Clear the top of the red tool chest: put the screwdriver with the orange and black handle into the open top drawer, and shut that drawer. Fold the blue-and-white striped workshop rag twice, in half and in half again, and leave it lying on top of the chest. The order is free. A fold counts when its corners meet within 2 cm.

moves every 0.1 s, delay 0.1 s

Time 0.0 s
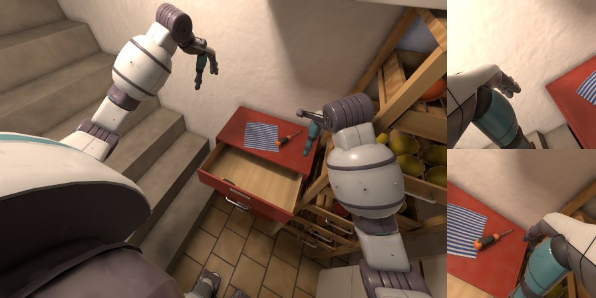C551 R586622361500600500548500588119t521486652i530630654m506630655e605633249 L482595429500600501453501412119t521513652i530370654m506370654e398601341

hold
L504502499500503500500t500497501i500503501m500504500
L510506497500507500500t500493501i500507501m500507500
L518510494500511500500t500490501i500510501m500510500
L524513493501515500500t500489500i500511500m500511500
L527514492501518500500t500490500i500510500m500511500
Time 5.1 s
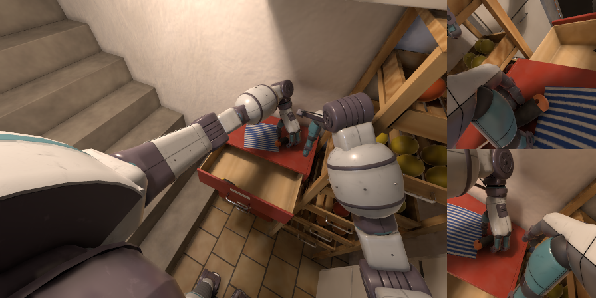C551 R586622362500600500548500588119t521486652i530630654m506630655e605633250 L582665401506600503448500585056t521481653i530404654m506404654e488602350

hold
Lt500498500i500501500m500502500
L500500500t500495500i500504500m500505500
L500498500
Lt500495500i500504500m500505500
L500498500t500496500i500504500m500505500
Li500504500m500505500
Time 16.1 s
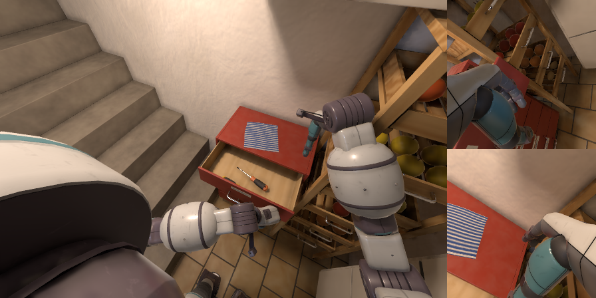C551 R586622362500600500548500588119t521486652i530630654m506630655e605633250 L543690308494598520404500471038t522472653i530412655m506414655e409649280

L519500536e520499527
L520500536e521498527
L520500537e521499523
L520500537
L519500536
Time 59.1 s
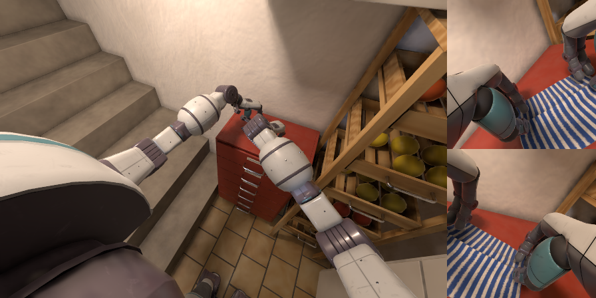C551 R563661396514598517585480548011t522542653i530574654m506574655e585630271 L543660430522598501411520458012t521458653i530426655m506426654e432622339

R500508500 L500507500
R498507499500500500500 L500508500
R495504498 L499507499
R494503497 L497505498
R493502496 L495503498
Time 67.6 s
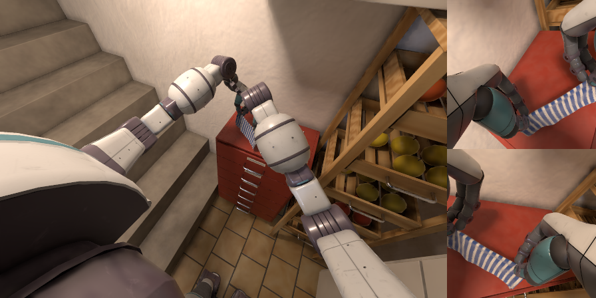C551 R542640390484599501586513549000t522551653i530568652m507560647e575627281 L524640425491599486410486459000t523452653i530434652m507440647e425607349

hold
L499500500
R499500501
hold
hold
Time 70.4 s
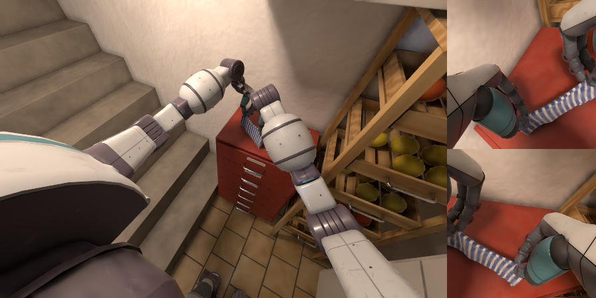C551 R550645395481598499585517549000t522551653i530568652m507560647e578626281 L532646429489598485410483459000t523452653i530434652m507440647e436607352

L503501501
hold
L499499500
hold
hold
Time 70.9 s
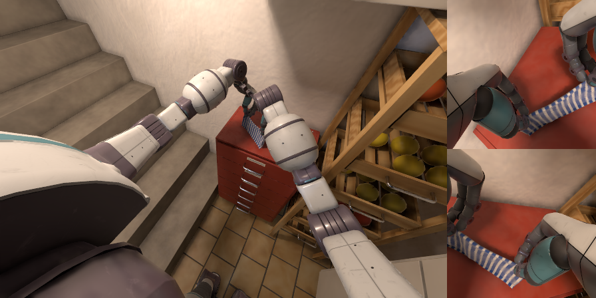C551 R552646396481598499585517549000t522551653i530568652m507560647e579626280 L534647430488598485410482459000t523452653i530434652m507440647e438607352

hold
hold
hold
hold
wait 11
R498501499 L498500499
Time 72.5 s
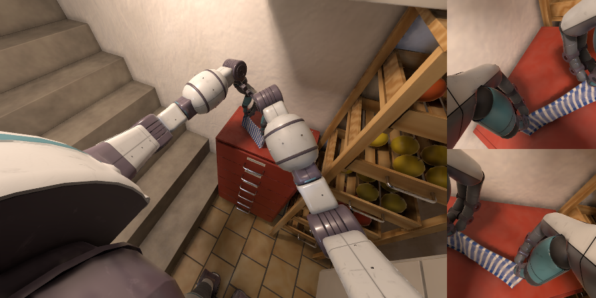C551 R552646396481598499585517549000t522551653i530568652m507560647e579626280 L534647430488598485410482459000t523452653i530434652m507440647e438607352

R495501498 L495501498
R493500497 L494501497
R494499497 L494500497
R497500498
hold
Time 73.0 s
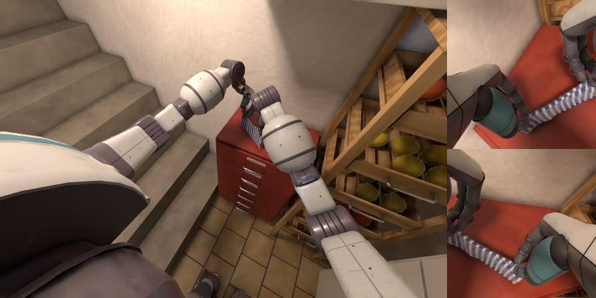C551 R550646394481598499585517549000t522551653i530568652m507560647e578626280 L532647429488598485410483459000t523452653i530434652m507440647e436607351

hold
L500500500
hold
hold
hold
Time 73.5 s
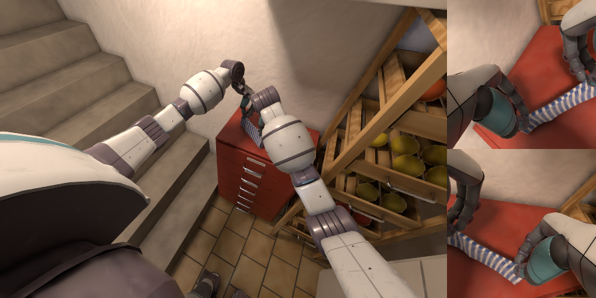C551 R549647394481598499585517549000t522551653i530568652m507560647e578627280 L531647429488598485410482459000t523452653i530434652m507440647e435607351

R500500500
hold
hold
R502503501 L503503501
R505506502 L505506502
R507508504500500501500 L507509503499500501500
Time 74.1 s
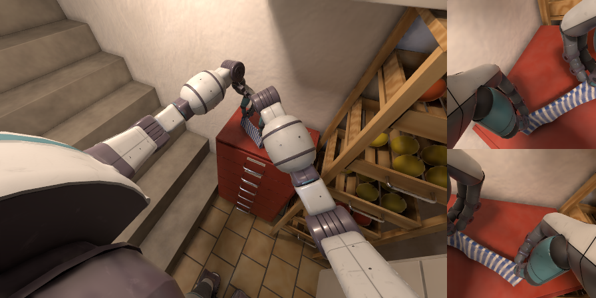C551 R550648395481598499585517549000t522551653i530568652m507560647e578627280 L533648429488598485410482459000t523452653i530434652m507440647e437607351

R508509505 L508509504
R509510505499500501500 L510509504500500501500
R510510504499500502500 L509510505500500502500
R510509505 L510510505499500502500
R510510505500500502500 L510510505
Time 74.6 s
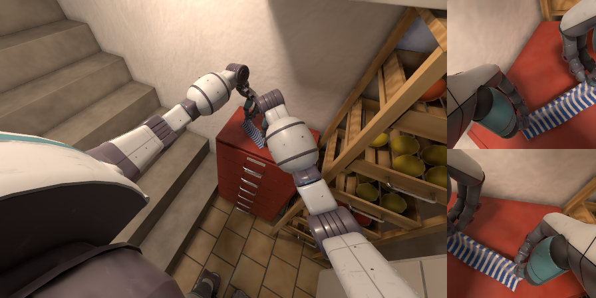C551 R555652397478598498585520549000t522551653i530568652m507560647e579627279 L537653431485597483411480460000t523452653i530434652m507440647e442607352

R509511505 L509511505500500501500
R509511504499500501500 L509511505500500501500
R508510504 L509510504500500501500
R508509504500500501500 L508509504500500501500
R508509503 L507509503500500501500
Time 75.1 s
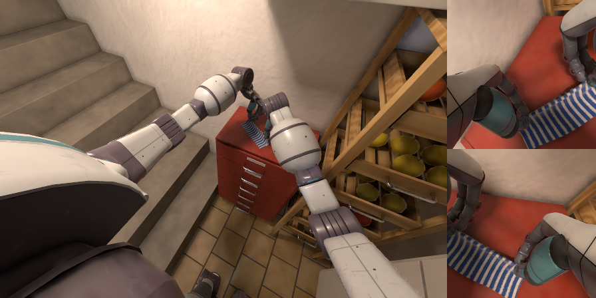C551 R559658399476597496584522549000t522551653i530568652m507560647e579626279 L541659434484597482411477460000t523452653i530434652m507440647e450606353

R507508503500500501500e505498500 L506508503500500501500
R506508503 L506508503500500501500
R506507503500500501500 L506507503500500501500
R504505502 L504505502
hold
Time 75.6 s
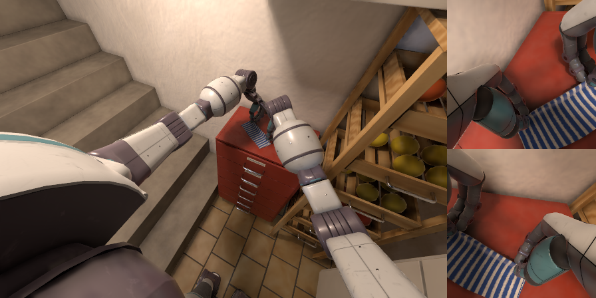C551 R562662401474597496584524549000t522551653i530568652m507560647e581626279 L545663435482596481412475460000t523452653i530434652m507440647e456605354

hold
hold
R501501500t499492501i500506503m499514509 Lt499506501i500492503m499486508
Rt499488501i500509503m499519510 L501501501t499509501i500489504m498481510
R502501501t499487501i500510503m498521509 L502501501t498510501i500488504m498481509
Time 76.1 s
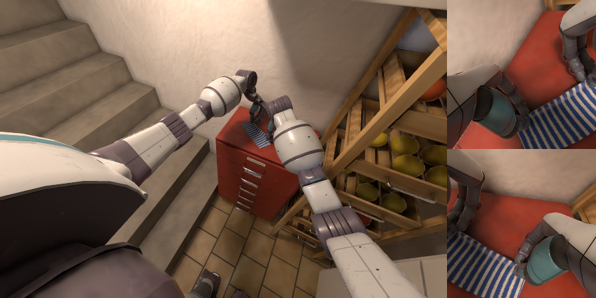C551 R563662401475597496584524549000t522549653i530569653m506566651e581626279 L545663436482597481412475460000t522453653i530432653m507434651e457605354

Rt499493500i500505501m499506501 L502500501t499505500i500495501m499495501
R501500500500500499500t500499500i500500499m500498499 L501500500501500499500t500501500i500501500m500501499
R501499500501500497500t500502500i500498499m501495498 L501500500501500498500t500498500i500502499
R500496500503500494500 L500497500503500495500
R498494500505500492500 L499493500505500491500
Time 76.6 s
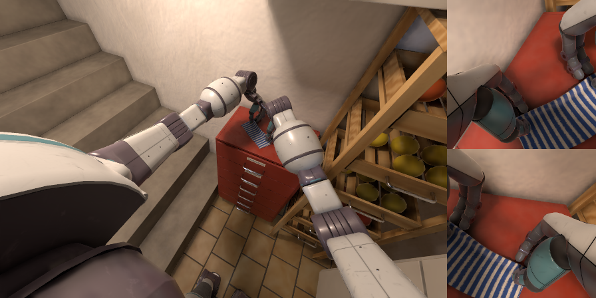C551 R563662401477597497585521549015t521540653i530575654m506576655e581626279 L546663436484597482411478460014t521460654i530425655m505424655e456606353

R497493499506500489500t500501500 L497492499506500488500
R497492498506500487500 L497492499506500487500
R498493499505500489500 L498493499505500488500
R499496500504500492500 L499496500504500491500
R500499500 L500499500
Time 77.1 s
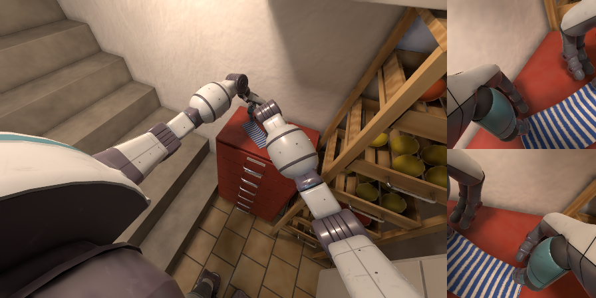C551 R564658402497600507587499550014t521541653i530575654m506575654e582627277 L546659436504600493409500459014t521459654i530425655m505424655e446613349

R500499500501500499500
hold
hold
hold
R500500500 L500500500
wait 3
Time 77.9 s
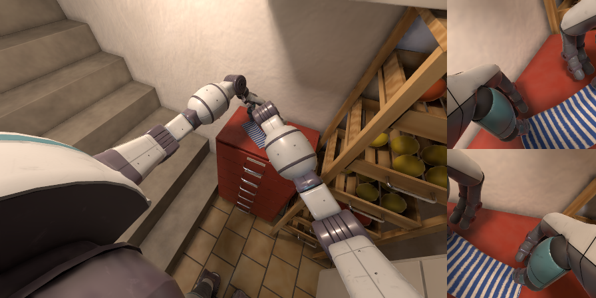C551 R563658401499600509586497550014t521541653i530575654m506575654e582627277 L546659436506600494409503459014t521459654i530425655m505424655e443614347

R501505501 L502504501
R503509502 L504508502
R505510502 L505510502
R506508503 L506507503
R506506503 L506505503
R505505502 L505505502
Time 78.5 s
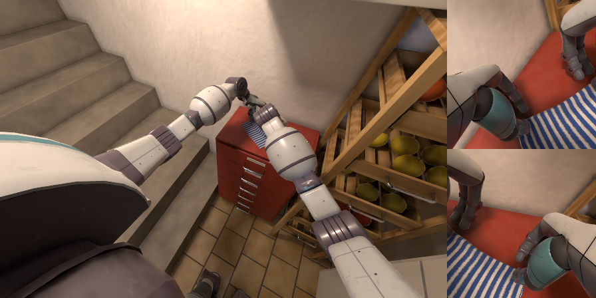C551 R565662402499600509586497550014t521541653i530575654m506575654e582628276 L547662437506600494409503459014t521459654i530425655m505424655e446614347

R503503501
L501502501
R500501500
R500500500 L500500500
R500497500 L500497500
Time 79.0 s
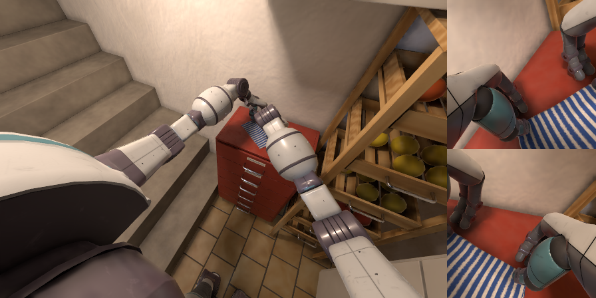C551 R567663403499600509586497550014t521541653i530575654m506575654e582628276 L549664438506600494409503459014t521459654i530425655m505424655e448614348

R500493500e504496503 L500494500
R500488500 L500487500
R501484500 L500484500
R500488500 L500488500
R500496500
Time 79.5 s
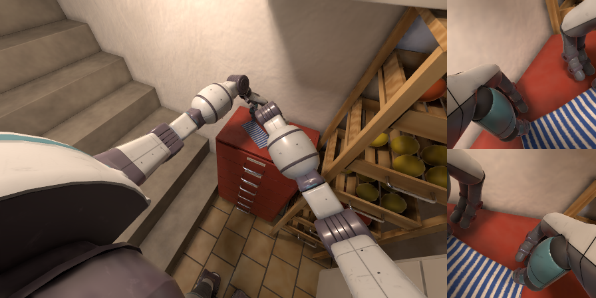C551 R567658403499600509586496550014t521541653i530575654m506575654e584626277 L549659438506600494409503459014t521459654i530425655m505424655e448613348

hold
hold
hold
hold
R499495491t500496500i500504500m500504500 L498495502502503501500t500503500i500497500m500498500
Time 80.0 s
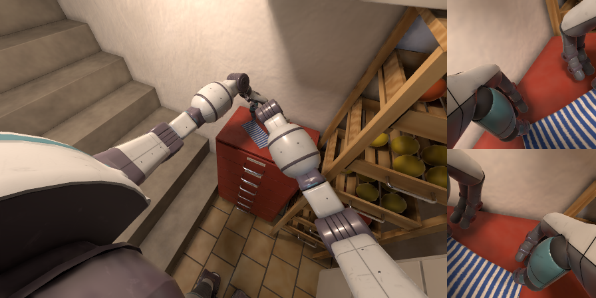C551 R567657403499600509586497550014t521541653i530575654m506575654e584626277 L549658438506600494409503459014t521459654i530425655m505424655e447613349

R498490482t500493500i500507500m500507500 L496489504503508503500t500507500i500494500m500494500
R497487472500500499500t500490500i500510500m500510500 L494484503504512504500t500510500i500491500m500491500
R495487464501499498500t500490500i500510500m500510500 L495486499504515504500t500511500i500489500m500489500
R492494457502499497500e515515470 L496492494502518502500t500511500i500489500m500489500
R489500454503498497500t500496500e515517466 L498495490501519501500t500509500i500491500m500491500
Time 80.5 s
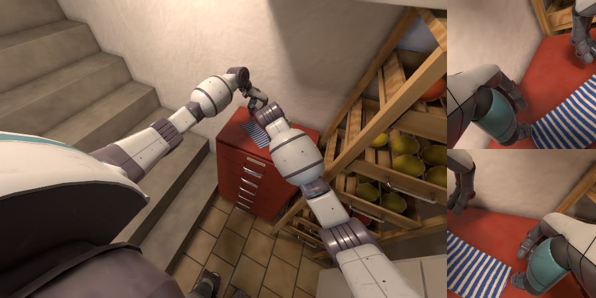C551 R566652392500599510586495550032t521532653i530585654m506585654e588630270 L547653439500600499403500474031t521468654i530416655m505416655e447608352

R488505453504497496500e513517463 L499498488500519500500
R487507452504497495500e511517462 L499499487499519500500
R487505452504498495500e511514463 L500497487499519500500
R487506452504498496500e510512463 L500499487499519500500
R488506454504497496500e510510464 L499500487499519500500
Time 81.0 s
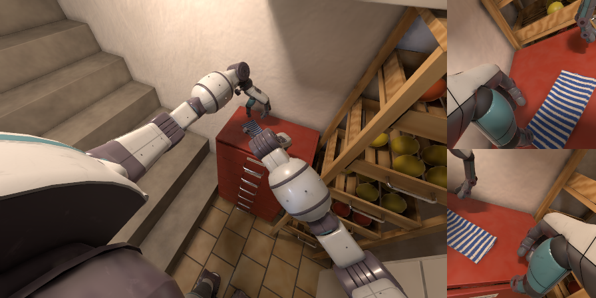C551 R560654367507598519583483553040t521528653i530588654m506588654e595639250 L546651433500600500400500509049t521476654i530407655m505407655e450605354

R489506458503497496500e509508468 L499499487499519500500
R491505467502498496500e506506476 L499499487499519500500
R493503477502499498500e503504483 L499500487499519501500
R496501489501500499500 L499500488499518501500
R499502496 L500499488499518500500
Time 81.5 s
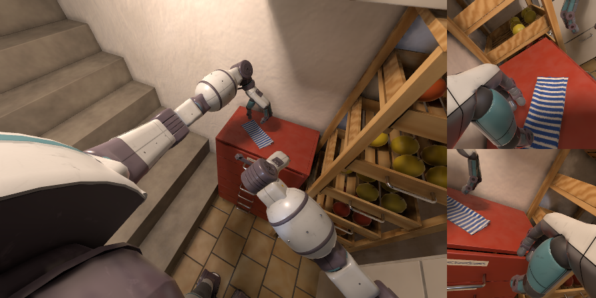C551 R555656348513596526580474555040t521528653i530588654m506588654e599643235 L545651425500600500410500544049t521477654i530407655m505407655e454602356

L500499487499519500500
L500501487500519501500
L501502487500519501500
L502505487499519501500
L503508488499518500500
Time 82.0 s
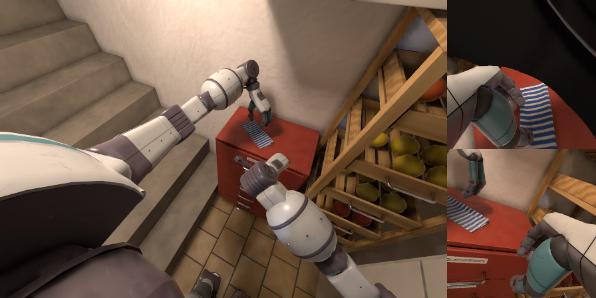C551 R554656347513596526580474555040t521528653i530588654m506588654e599643234 L545651418500600500433500574049t521477654i530407655m505407655e461599357

L504511489499517500500
L504510492500514501500
L504507494500510501500
hold
L500501499
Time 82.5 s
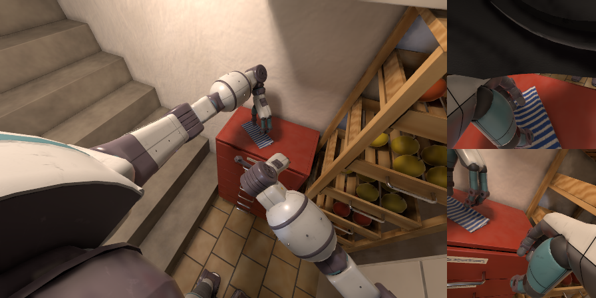C551 R554656347513596526580474555040t521528653i530588654m506588654e599643234 L547656413500600500453500588049t521477654i530407655m505407655e467598357

hold
hold
hold
L501509499
L500517499
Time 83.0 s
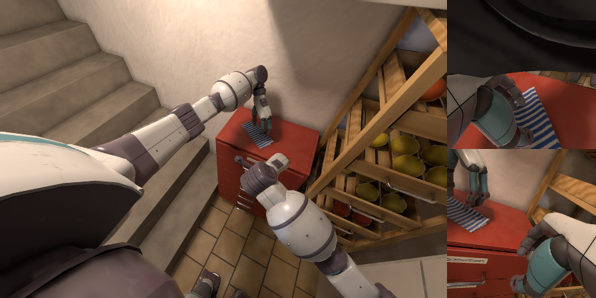C551 R554656347513596526580474555040t521528653i530588654m506588654e599643234 L547656413500600500454500589049t521477654i530407655m505407655e467598357

L500519499
L500513500
L500510500e501498500
L500509500e501498500
L500504501
